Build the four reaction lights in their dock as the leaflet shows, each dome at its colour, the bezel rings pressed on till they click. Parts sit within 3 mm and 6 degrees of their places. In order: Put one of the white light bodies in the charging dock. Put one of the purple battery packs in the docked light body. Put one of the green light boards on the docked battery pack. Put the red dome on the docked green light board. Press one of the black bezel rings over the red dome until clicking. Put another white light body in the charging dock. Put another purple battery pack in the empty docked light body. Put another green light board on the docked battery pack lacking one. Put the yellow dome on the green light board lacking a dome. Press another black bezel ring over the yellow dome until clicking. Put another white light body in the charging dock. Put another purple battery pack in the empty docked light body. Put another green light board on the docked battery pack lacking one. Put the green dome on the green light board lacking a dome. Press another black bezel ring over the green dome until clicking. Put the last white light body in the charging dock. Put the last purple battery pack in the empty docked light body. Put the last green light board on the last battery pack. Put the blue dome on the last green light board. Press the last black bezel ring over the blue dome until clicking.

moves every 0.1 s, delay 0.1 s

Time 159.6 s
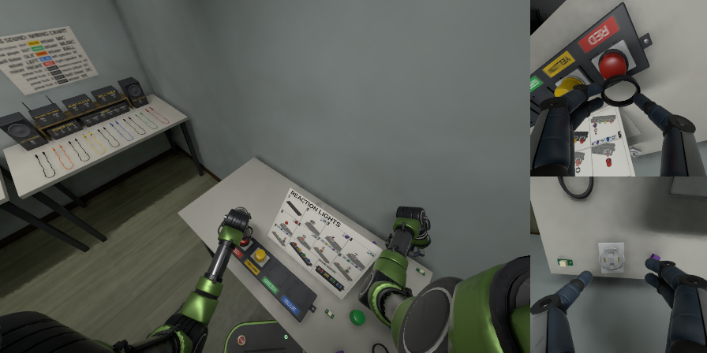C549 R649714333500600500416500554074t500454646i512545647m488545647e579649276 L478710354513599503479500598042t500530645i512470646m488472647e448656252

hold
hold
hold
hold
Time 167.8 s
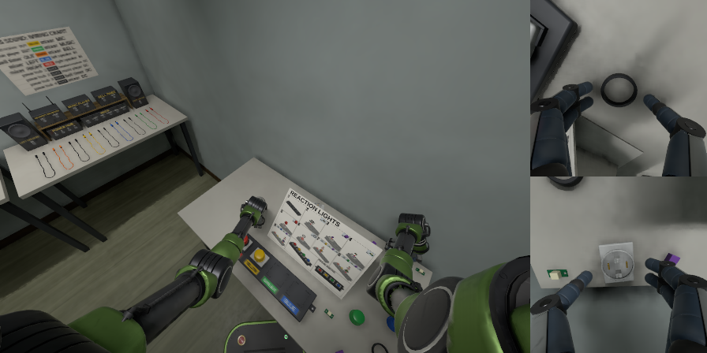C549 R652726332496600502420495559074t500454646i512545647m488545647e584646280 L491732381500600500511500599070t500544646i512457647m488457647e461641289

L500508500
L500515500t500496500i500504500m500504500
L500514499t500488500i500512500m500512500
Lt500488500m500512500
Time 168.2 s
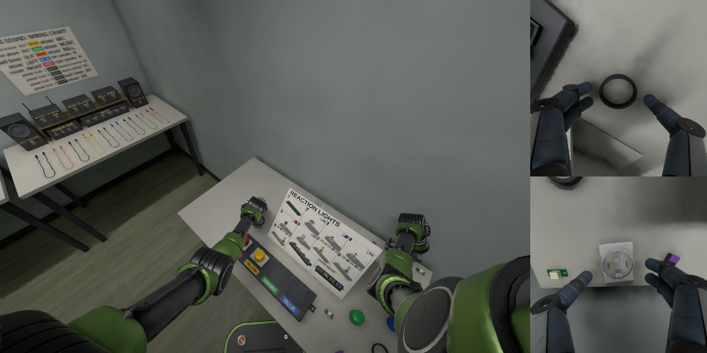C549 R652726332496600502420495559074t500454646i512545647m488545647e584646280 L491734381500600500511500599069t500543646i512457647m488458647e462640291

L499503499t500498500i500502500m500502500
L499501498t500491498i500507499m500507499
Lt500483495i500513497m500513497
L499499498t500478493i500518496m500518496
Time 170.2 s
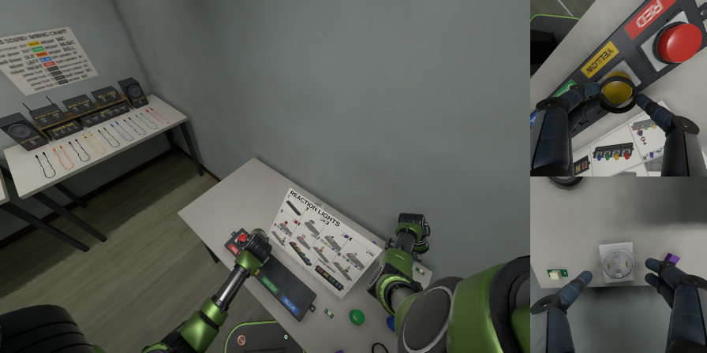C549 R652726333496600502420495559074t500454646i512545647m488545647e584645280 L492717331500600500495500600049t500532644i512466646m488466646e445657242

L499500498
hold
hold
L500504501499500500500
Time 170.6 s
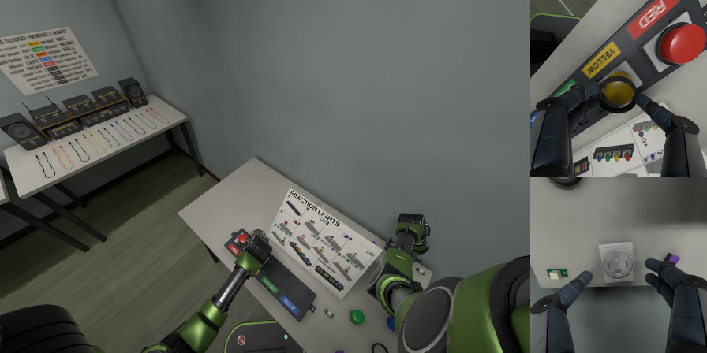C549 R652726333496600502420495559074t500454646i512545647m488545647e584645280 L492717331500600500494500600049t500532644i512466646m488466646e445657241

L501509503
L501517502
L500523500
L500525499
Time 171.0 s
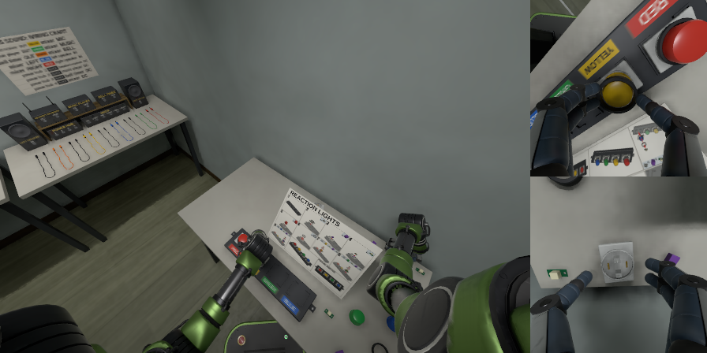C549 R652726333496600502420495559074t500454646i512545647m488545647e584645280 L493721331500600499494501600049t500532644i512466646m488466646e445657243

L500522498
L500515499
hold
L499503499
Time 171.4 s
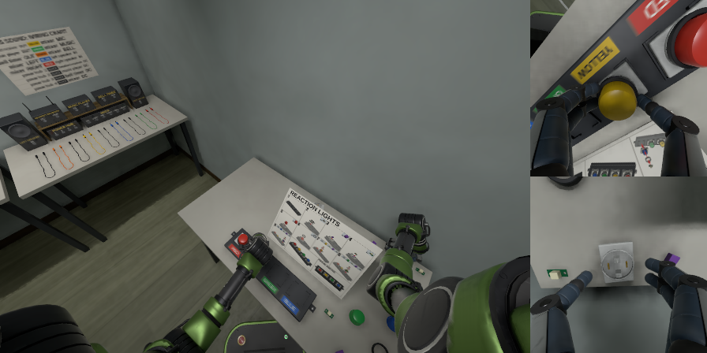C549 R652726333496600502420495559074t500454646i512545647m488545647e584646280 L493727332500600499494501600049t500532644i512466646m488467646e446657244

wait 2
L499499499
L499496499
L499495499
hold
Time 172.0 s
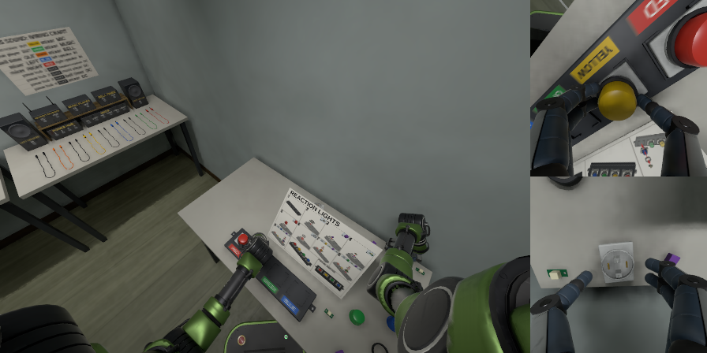C549 R652726333496600502420495559074t500454646i512545647m488545647e584645280 L493727332500600499494501600049t500532644i512466646m488467646e446657244

hold
hold
hold
hold
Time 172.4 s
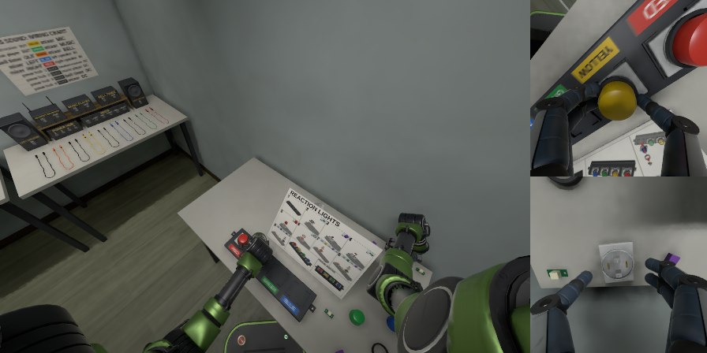C549 R652726332496600502420495559074t500454646i512545647m488545647e584645280 L493726331500600499494501600049t500532644i512466646m488467646e446657243

hold
hold
hold
L499499500
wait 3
R500512500 L499501499t500490498i500509498m500510498
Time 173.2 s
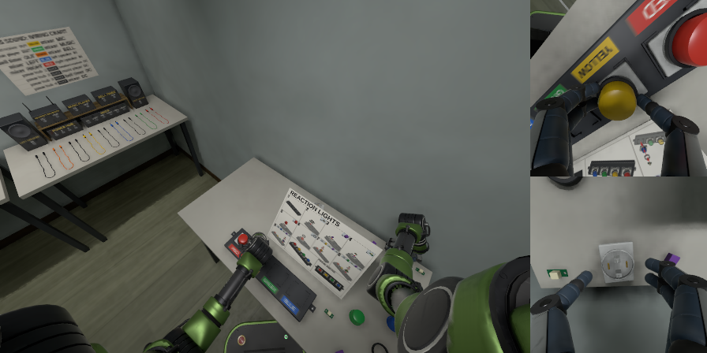C549 R652726333496600502420495559074t500454646i512545647m488545647e584645280 L493726332500600499494501600049t500532644i512466646m488467646e446657244

R501523500500500499500 L499503499t500501500i500501500m500501500
R501527500 Lt500501500i500499500m500499500
R500522499t500504500i500496500m500496500 L500502499t500502500i500497500m500497500
R499513499t500512500i500488500m500488500 Lt500503500i500496500m500496500
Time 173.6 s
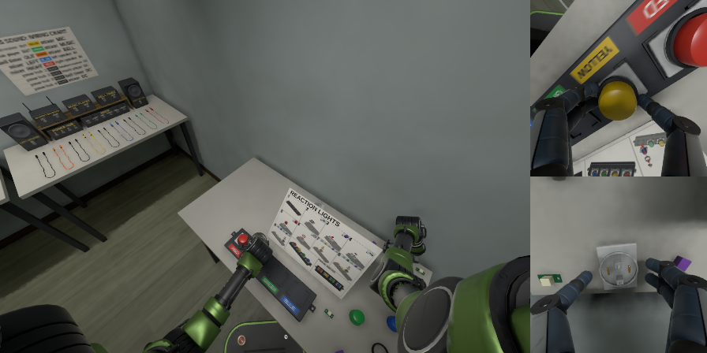C549 R653733333496600502420496559073t500454646i512544647m488545647e586644282 L493727332500600499494501600052t500534645i512465646m488465646e446657244

R499506498 L499500499t500505500i500495500m500495500
Rt500504500i500497500m500497500 Lt500505500m500497500
Rt500501500i500499500m500499500 Li500499500
Rt500507499i500495499m500495499 L499500499t500502501
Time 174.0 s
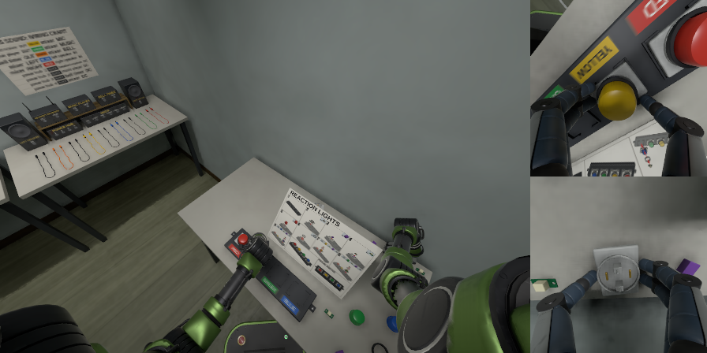C549 R653735333497600502420496559056t500463646i512536647m488536647e587643284 L493727332500600499494501600062t500539645i512460646m488461646e446657244

Rt500513497i500489498m500490498
Rt500517496i500487497m500487498
R499497500 L499497499
R498485500i500487498m500487498 L499483499
R496470500500498500500 L501468497t500496500i500504500m500504500
R488455500500493500500 L514454487t500488500i500512500m500512500
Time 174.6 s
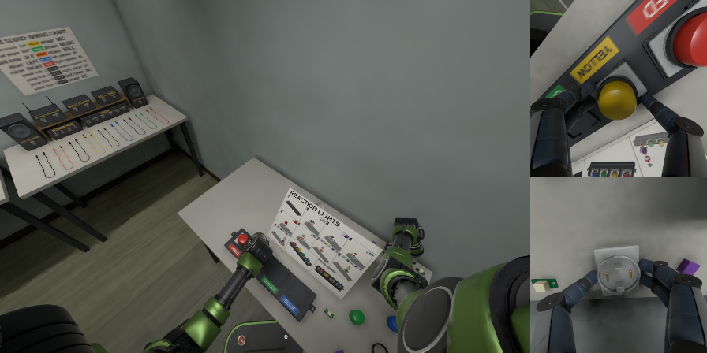C549 R653735333497600502420496559053t500465645i512535646m488535646e587643283 L493726332500600499494501600063t500541646i512461646m488461646e446657243

R477446501500486500500 L530451473t500488500i500512500m500512500
R462447502500476500500 L543462460t500488500i500512500m500512500
R451454503500469500500 L549479455501500500500t500495500i500504500m500504500
R447467503500465500500 L541498462t500495499i500503500m500503500
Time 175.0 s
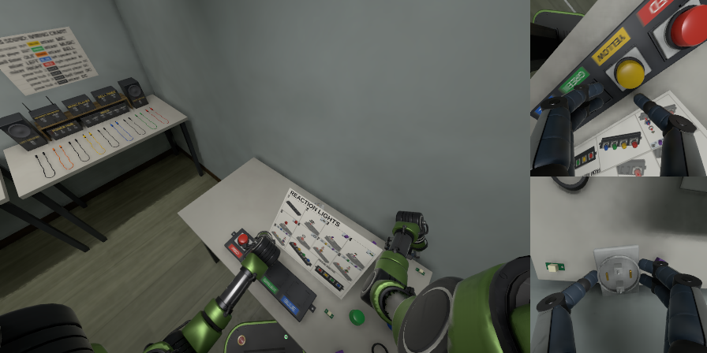C549 R647720333497600502413496549053t500465645i512535647m488535646e578649276 L500712325500600499494501600039t500528646i512472647m488472646e445657242

R449478503500466500500 L528511473t500496500i500503500m500503500
R457488503500471500500 L515513485t500495500i500505500m500505500
R466494502500478500500 Li500505500
R479497501500486501500 Lt500496498i500503499m500503499
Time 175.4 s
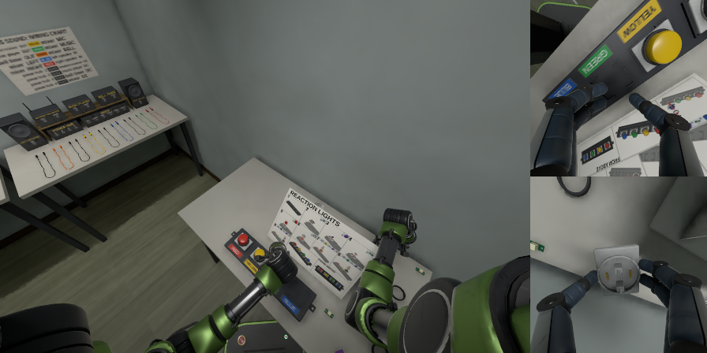C549 R631711335496600500401496514053t500465645i512535647m488535646e567654266 L512713316500600500494500600029t500523646i512477646m488477646e446657242

Lt500490497i500507498m500507498
Lt500501500i500501500m500501500
R498499499 L499500499
Lt500505502
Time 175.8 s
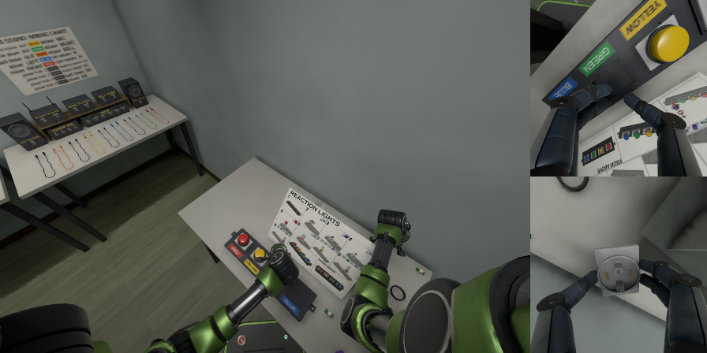C549 R626711335496600500400496502053t500465645i512535647m488535646e564655263 L512714315500600500494500600017t500516644i512482645m488482645e447657242

Lm500499501
hold
R499498499 L499499499
R499493499e500495500 L499494499e501495501
R499485499e500486500 L499486499e501486501
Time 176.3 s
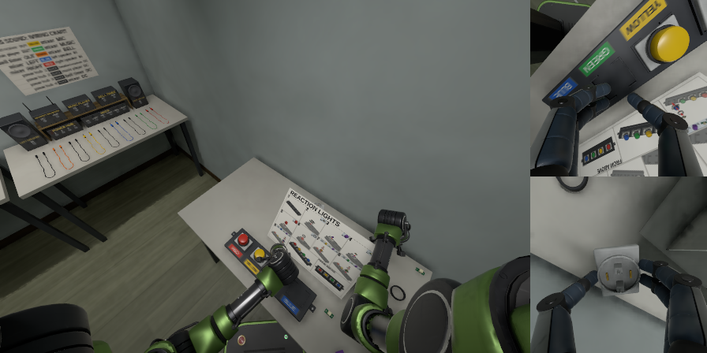C549 R626711335495600500400495502053t500465645i512535647m488535646e564655263 L512714315500600500494500600024t500521646i512481646m488480647e447657242

R499476499e500478500 L499476499e501478501
R499469499e500473500 L499470499e501473500
R499467499e500472501 L499468499e501472500
R499470499e500472501 L499471499e501472501
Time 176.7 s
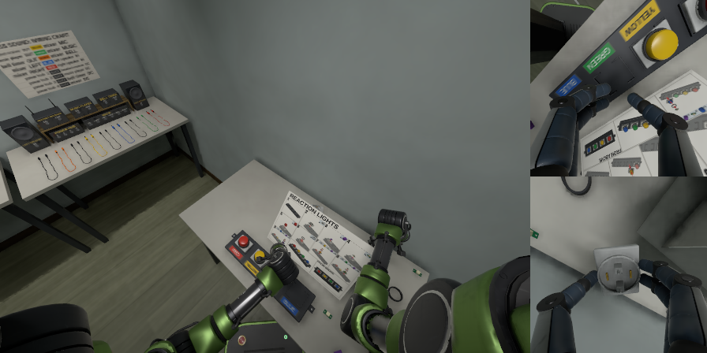C549 R626710335495600500400495502053t500465645i512535647m488535646e564656263 L512713315500600500494500600024t500521646i512481646m488480647e447658242

R499477499e500475501 L499478499e501475501
hold
hold
hold
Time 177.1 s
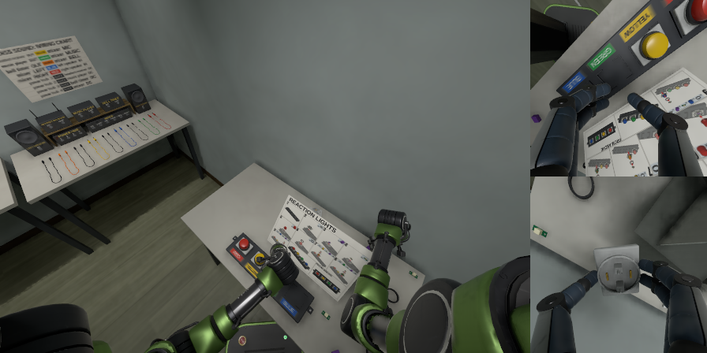C549 R626710335495600500400495502053t500465645i512535647m488535646e564656263 L512714315500600500494500600024t500521646i512481646m488480647e447657242

hold
R498484498 L485499500500499500500
R496467497 L468499501500497500500
R490446497500498499500 L447500501500495500500
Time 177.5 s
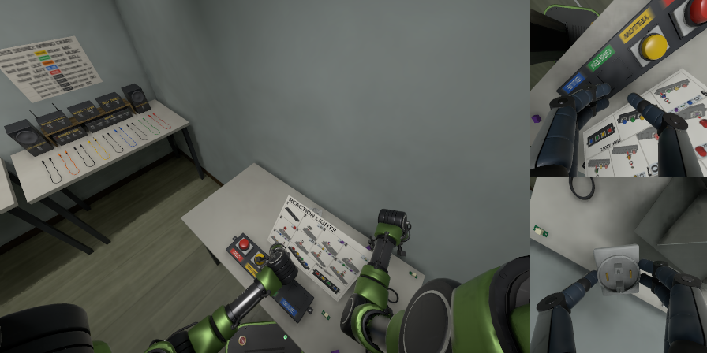C549 R626708335495600500400495502053t500465645i512535647m488535646e564655263 L510714315500600500493500600024t500521646i512481646m488480647e446657242

R480431496500496500500 L432501501500494500500
R466427493500493500500 L422502501500493500500
R453432490500490500500 L419504502500493500500
R439445486500487500500 L422507502501493500500
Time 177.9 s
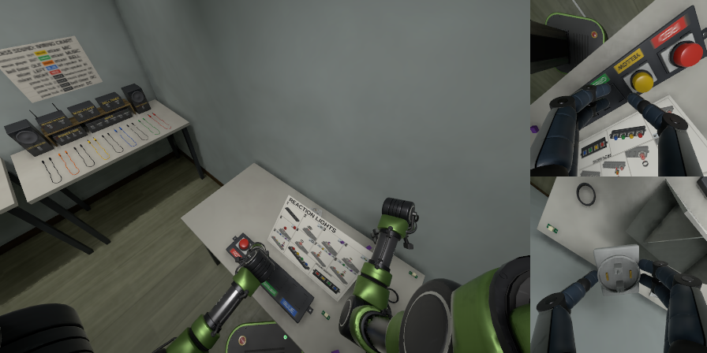C549 R621691334496600500400496498053t500465645i512535647m488535646e563656262 L492715316500600499488501599024t500521646i512481646m488480647e438657233

R429457484499484501500 L429511502501493501500
R421470483499483501500 L444514501
R417480483499482501500 L461516499500496501500
R414489482499481501500 L478512499
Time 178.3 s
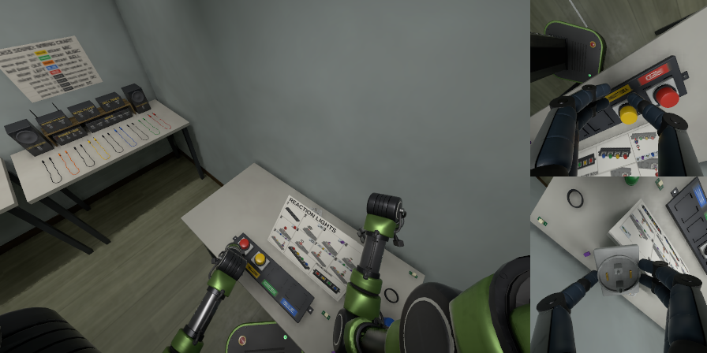C549 R601675330497600499402497483053t500465645i512535647m488535646e557657255 L470718317501600500480501598024t500521646i512481646m488480647e435655223

R413496482499481501500
R412502481500481501500 L496502499
R413507480500481502500
R414514480500481502500
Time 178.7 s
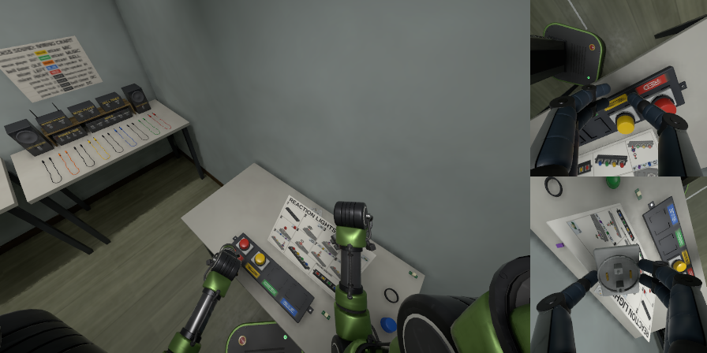C549 R569673325498600498408497460053t500465645i512535647m488535646e554657244 L464721317500600499478501598024t500521646i512481646m488480647e436655221

R416521481499481502500
R419531483499482501500
R423540484499483501500
R429551485500485501500
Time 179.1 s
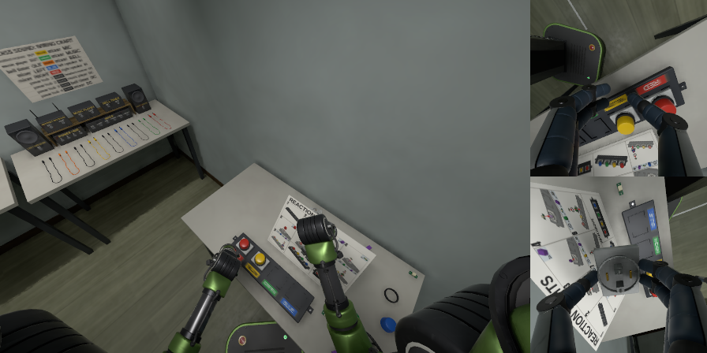C549 R543680319498600497418497442053t500465645i512535647m488535646e557657237 L464721317500600499478500598024t500521646i512481646m488480647e436655221

R436561485500486502500
R447571487500488502500
R458578489500490502500
R468583491500493501500
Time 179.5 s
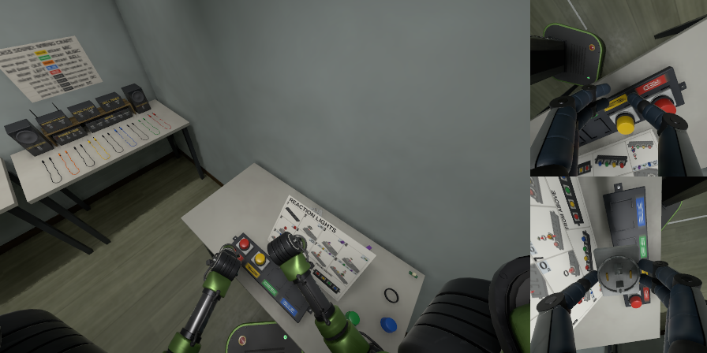C549 R525696316498600497427496432053t500465645i512535647m488535646e562656236 L464721317500600499478501598024t500521646i512481646m488480647e436655221

R475585493500495501500
R482582495500496501500
R488575496
R493562497
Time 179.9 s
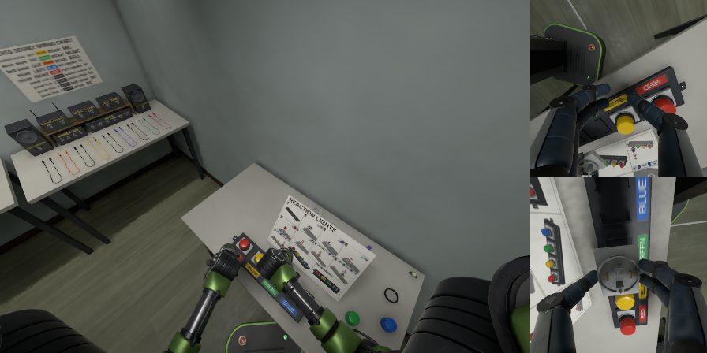C549 R515726314498600496432496427053t500465645i512535647m488535646e561657239 L464721317500600500478500598024t500521646i512481646m488480647e436655221

R496547497
R498528498
R499514498
hold
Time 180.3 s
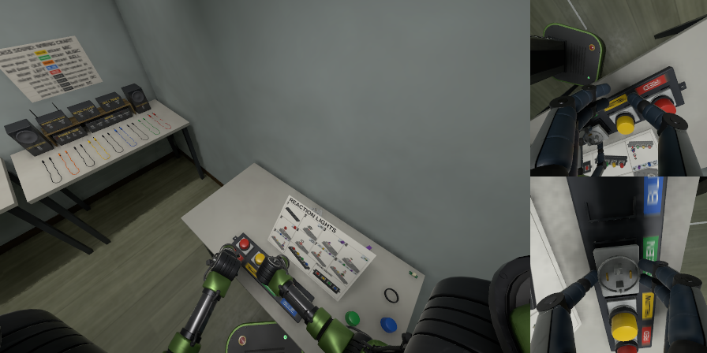C549 R514740313498600496433495426053t500465645i512535647m488535646e559657242 L464721317500600499478501598024t500521646i512481646m488480647e436655221

hold
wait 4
R501500500 L501500499
hold
hold
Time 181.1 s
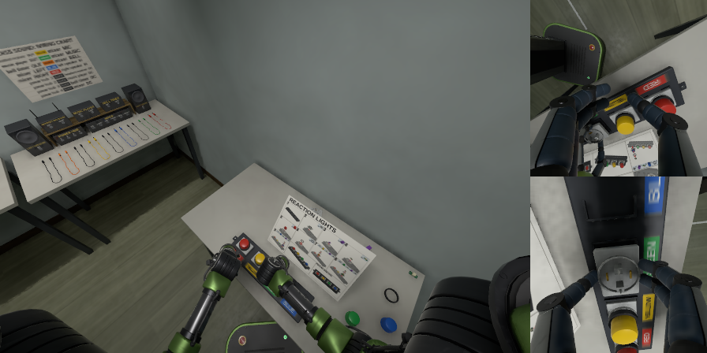C549 R514741313497600496433495426053t500465645i512535647m488535646e559657242 L464721317500600499478501598024t500521646i512481646m488480647e436655221

hold
R502506498
R503511497500500501500
R503511497
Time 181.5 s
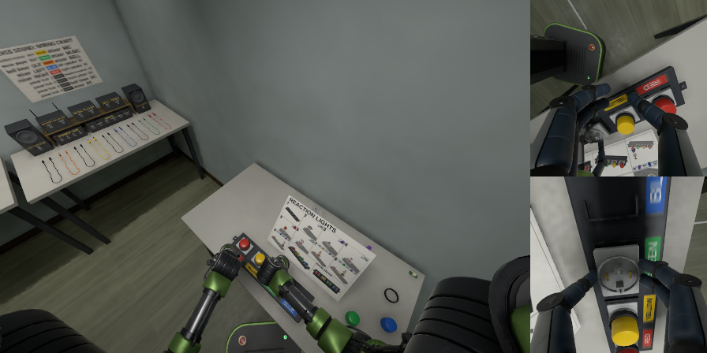C549 R514742313497600496433495426053t500465645i512535647m488535646e558657242 L464721317500600499478501598024t500521646i512481646m488480647e436655221

hold
hold
hold
R501500499
hold
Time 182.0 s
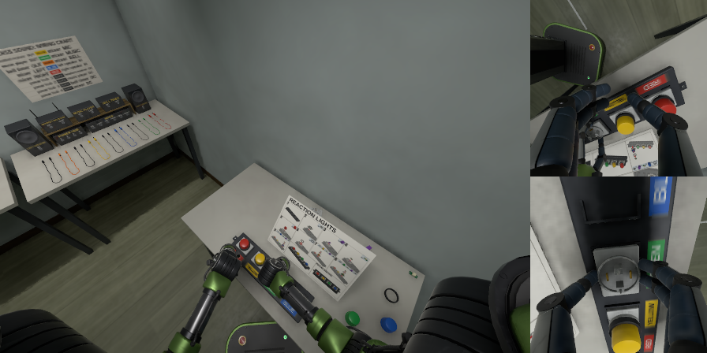C549 R514745313497600496433495426053t500465645i512535647m488535646e559657242 L464721317500600499478501598024t500521646i512481646m488480647e436655221

R501501499t500507499i500493499m500493499
R501502499t500499500i500499500m500499500
R501503499t500499500i500502500m500502500
Rt500498500i500503500m500503500
Rt500497500i500504500m500504500
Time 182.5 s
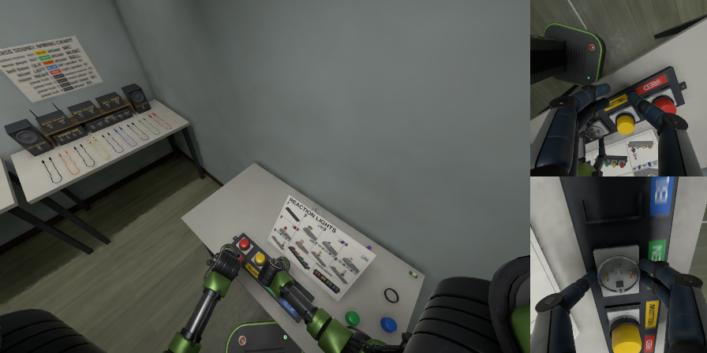C549 R515745313497600496433495426056t500464645i512537647m488537646e558657242 L464721317500600499478500598024t500521646i512481646m488480647e436655221

Rt500494500i500505500m500505500
R501494499t500492501
R502480500t500492501i500502500m500502500
R509461504500501500500
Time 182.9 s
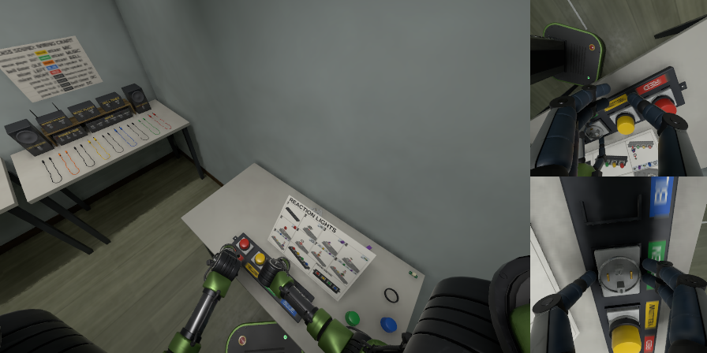C549 R515744313497600496433495426066t500458645i512541647m488541646e559657242 L464721317500600499478500598024t500521646i512481646m488480647e436655221

R521443507500503500500t500499500
R536434510500505500500t500503500i500498500m500498500
R548431512500507499500t500508500i500494500m500494500
R555432513500508499500t500501500i500499500m500499500
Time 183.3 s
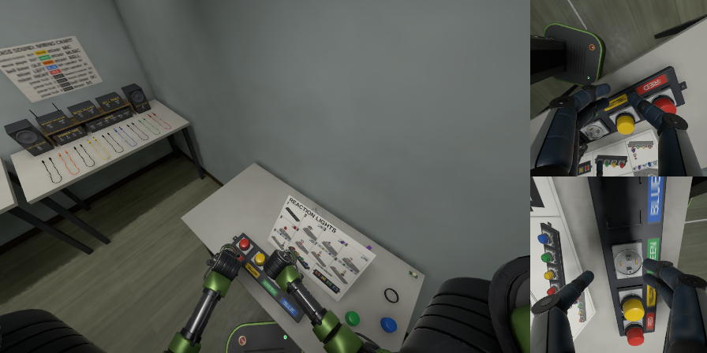C549 R522727316496600496430495428066t500457646i512541647m488541646e562656237 L464721317500600499478501598024t500521646i512481646m488480647e436655221

R557433514501508498500t500505500i500495500m500495500
R558434516500509498500t500501500i500499500m500499500
R558435517500509498500t500506500i500496500m500496500
R559436519500508499500t500502500i500499500m500498500
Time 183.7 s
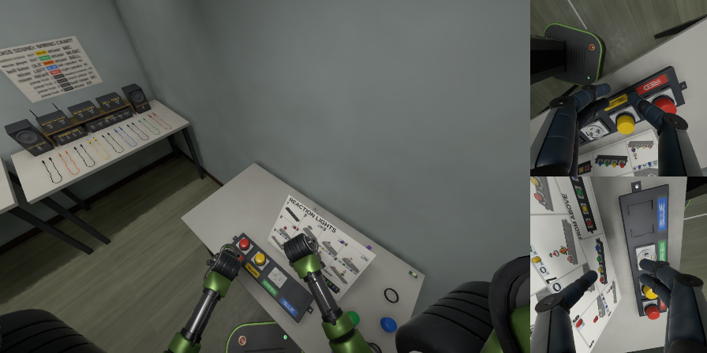C549 R537708320497600497425495434058t500461646i512537647m488537647e561656231 L464721317500600499478500598024t500521646i512481646m488480647e436655221

R561439520500508499500t500505499i500496499m500496499
R560445520499507499500t500501500i500499500m500499500
R558453520499506499500t500504500i500497500m500497500
R554462519499505499500t500500501i500500501m500500501
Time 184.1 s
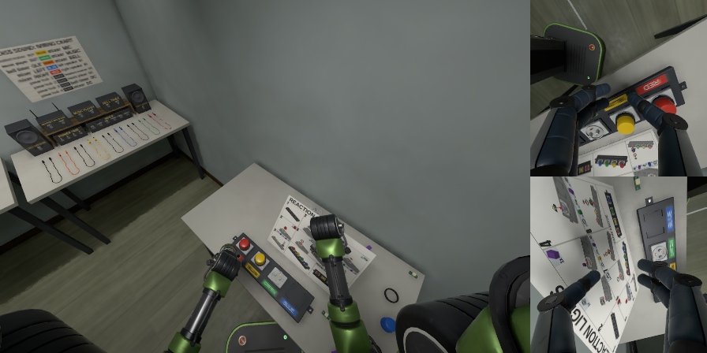C549 R559687327496600497419495442051t500465645i512534646m488534646e556657236 L464721317500600499478500598024t500521646i512481646m488480647e436655221

R551469519499504500500t500504500i500497500m500497500
R550477520499504500500t500501500i500498500m500498500
R552485523499504500500t500504499i500497499m500497499
R553494524499504500500t500501500i500498500m500498500
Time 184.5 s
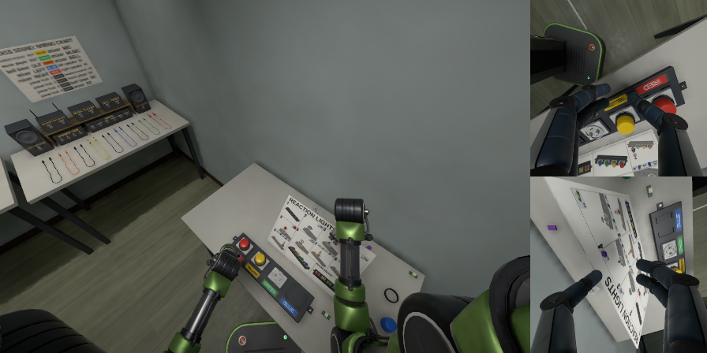C549 R575678334495600496416494446047t500468646i512532647m488532646e554657248 L464721317500600499478501598024t500521646i512481646m488480647e436655221

R554503523499504501500t500504500i500497500m500498500
R551512521500504501500t500501500
R547518518500503501500t500504499i500497500m500497500
R542525515500503500500t500499500i500499500m500499500
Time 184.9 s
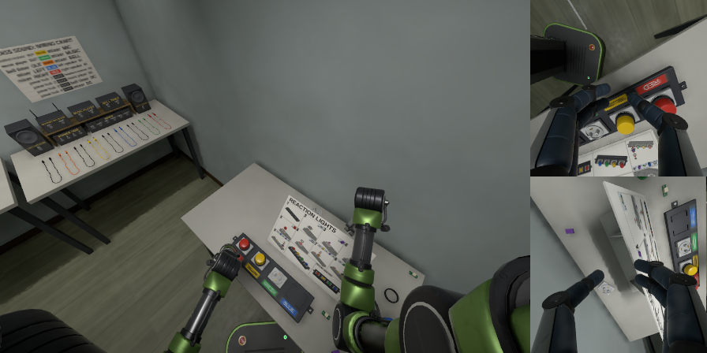C549 R592679342493600494414492450041t500471645i512529646m488530646e557656259 L464721317500600499478501598024t500521646i512481646m488480647e436655220

R540532512500502500500
R539540510500502500500i500501500
R540547508501502501500
R541556507
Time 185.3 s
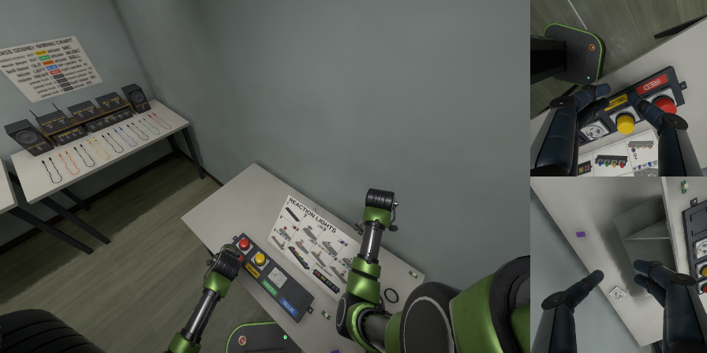C549 R605690346492600494413490452041t500470645i512528646m488529646e561655264 L464721317500600499478500598024t500521646i512481646m488480647e436655220

R543564506
R544570504
R543571503501500500500
R539567501
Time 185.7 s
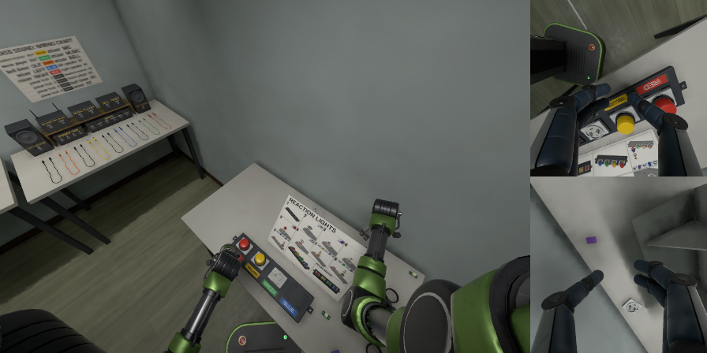C549 R619710349491599494412489453041t500470645i512529646m488529646e565654268 L464721317500600499478500598024t500521646i512481646m488480647e436655220

R533560500501500500500
R527551499
R521542499501500500500
R516535498
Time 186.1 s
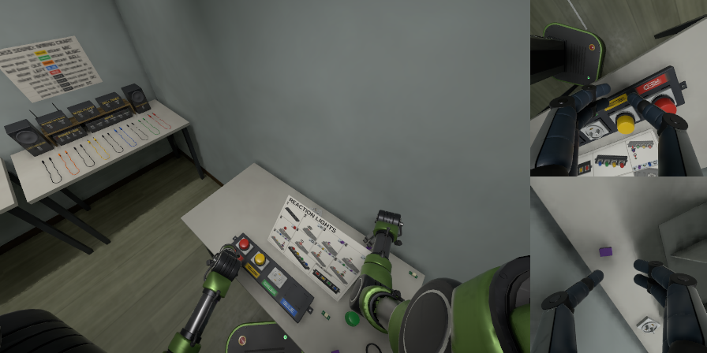C549 R630730349490599494412488453041t500470645i512529646m488529646e572651274 L464721317500600499478500598024t500521646i512481646m488480647e436655220

R512530498500500500500
R508527497
R505525498
R502520499
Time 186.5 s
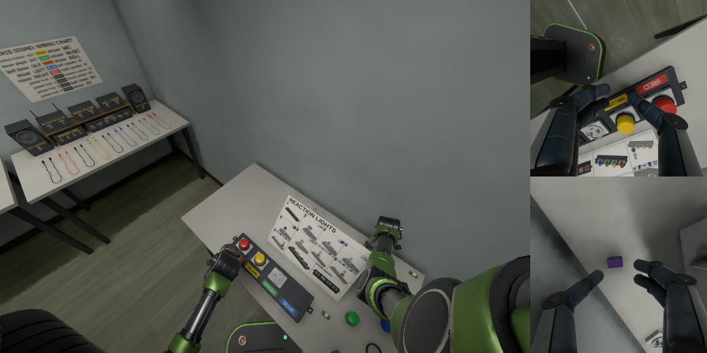C549 R634740349490599494412488453041t500470645i512529646m488529646e577648279 L464721317500600499478500598024t500521646i512481646m488480647e436655220

hold
hold
hold
hold
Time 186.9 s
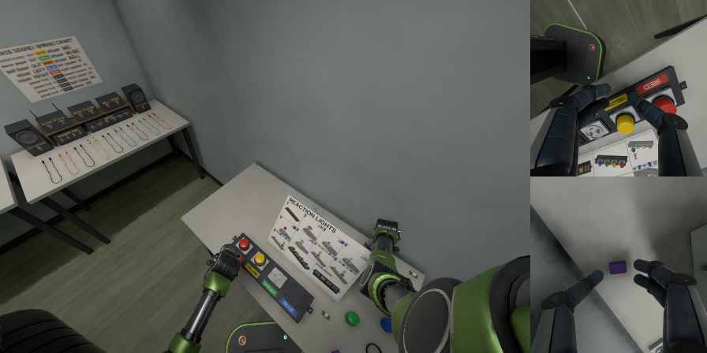C549 R635744349490599494412488453041t500470645i512529646m488529646e580646282 L464721317500600499478500598024t500521646i512481646m488480647e436655220

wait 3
R499499500
hold
hold
R499498499
hold
hold
R499499499
R498504499
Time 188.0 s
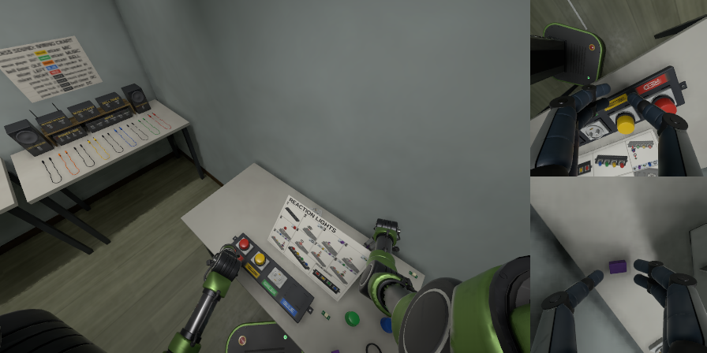C549 R634744349490599494412488453041t500470645i512529646m488529646e579646282 L464721317500600499478500598024t500521646i512481646m488480647e436655220

R498513499
R497516499501501501500
hold
hold
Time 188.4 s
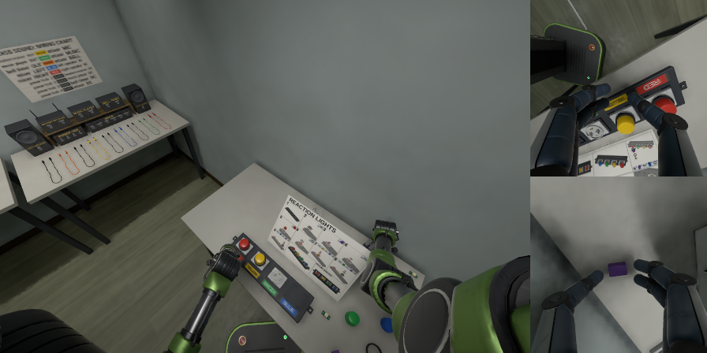C549 R634747349490599494412488453041t500470645i512529646m488529646e581645284 L464721317500600499478500598024t500521646i512481646m488480647e436655220

hold
hold
hold
R500500499499499499500
R500501499t500504500i500496500m500497500
